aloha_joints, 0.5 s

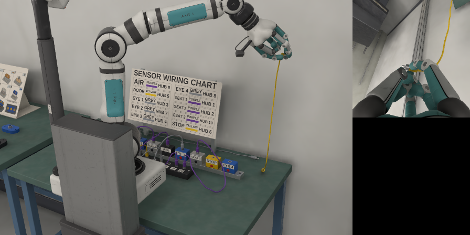R joints 55 -8 87 -1 57 -49, 375 -456 614, 39 -59 -71, 89 5 45, 24, tips 0 23 109, 8 -4 143, -16 -18 82, -10 8 145, -23 -8 148. Torso joints 703. Base. Camera -1036 -912 1034, 77 49 -40, 52 -85 -3
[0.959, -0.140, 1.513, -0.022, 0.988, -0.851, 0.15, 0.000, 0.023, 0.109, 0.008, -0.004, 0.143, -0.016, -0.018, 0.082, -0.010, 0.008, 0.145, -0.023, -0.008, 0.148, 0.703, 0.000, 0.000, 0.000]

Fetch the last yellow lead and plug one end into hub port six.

[0.992, -0.195, 1.491, -0.025, 1.215, -0.846, 0.06, 0.000, 0.028, 0.100, -0.003, 0.002, 0.135, -0.013, -0.017, 0.093, -0.001, 0.002, 0.139, -0.023, -0.008, 0.148, 0.703, 0.000, 0.000, 0.000]
